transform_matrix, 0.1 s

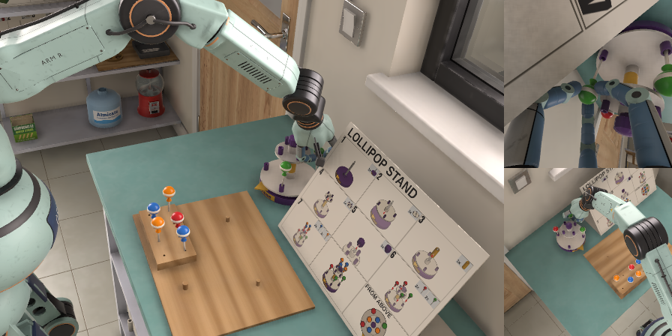R 719 -58 134, 42 27 -87, -67 74 -10, 22, tips 0 -18 146, 16 9 146, -17 10 146. Base. Camera 114 -968 911, 34 71 -61, 92 -38 6
matrix: -0.615 -0.667 0.421 0.719 -0.619 0.739 0.267 -0.058 -0.489 -0.096 -0.867 0.134; gripper: 0.022; thumb: 0.000 -0.018 0.146; index: 0.016 0.009 0.146; middle: -0.017 0.010 0.146
base: 0.000 0.000 0.000

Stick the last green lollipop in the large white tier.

matrix: -0.621 -0.668 0.410 0.720 -0.620 0.738 0.265 -0.058 -0.480 -0.090 -0.873 0.135; gripper: 0.007; thumb: 0.000 -0.010 0.143; index: 0.006 0.003 0.141; middle: -0.007 0.003 0.141
